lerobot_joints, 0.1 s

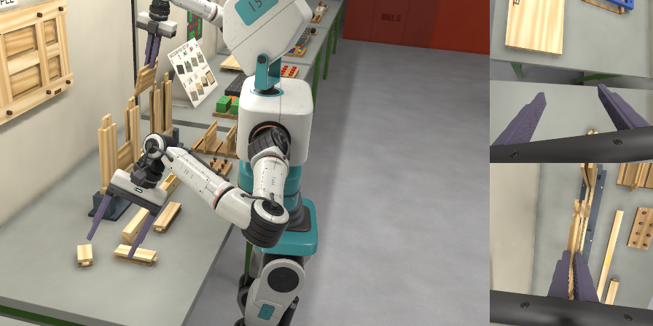R joints 140 41 -108 78 114 -105 -46, 490 -286 427, 20 -3 -98, -97 16 -20, 7. L joints 141 96 -123 126 70 -95 -58, 402 487 215, 39 28 -87, 91 2 42, 92. Torso joints 396. Base. Camera 63 1458 939, 4 -89 -45, -100 -7 6
{"right_j1.pos": 139.8, "right_j2.pos": 41.4, "right_j3.pos": -108.0, "right_j4.pos": 78.3, "right_j5.pos": 114.4, "right_j6.pos": -104.6, "right_j7.pos": -45.5, "right_grip.pos": 6, "left_j1.pos": 140.5, "left_j2.pos": 96.1, "left_j3.pos": -122.5, "left_j4.pos": 126.1, "left_j5.pos": 70.0, "left_j6.pos": -94.8, "left_j7.pos": -57.8, "left_grip.pos": 72, "t1.pos": 395.7, "forward.pos": 0.0, "left.pos": 0.0, "turn_left.pos": 0.0}

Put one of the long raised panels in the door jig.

{"right_j1.pos": 136.8, "right_j2.pos": 38.3, "right_j3.pos": -108.4, "right_j4.pos": 71.3, "right_j5.pos": 115.9, "right_j6.pos": -107.1, "right_j7.pos": -48.4, "right_grip.pos": 0, "left_j1.pos": 140.5, "left_j2.pos": 96.1, "left_j3.pos": -122.5, "left_j4.pos": 126.1, "left_j5.pos": 70.0, "left_j6.pos": -94.8, "left_j7.pos": -57.8, "left_grip.pos": 72, "t1.pos": 395.7, "forward.pos": -0.2, "left.pos": -0.1, "turn_left.pos": 0.0}
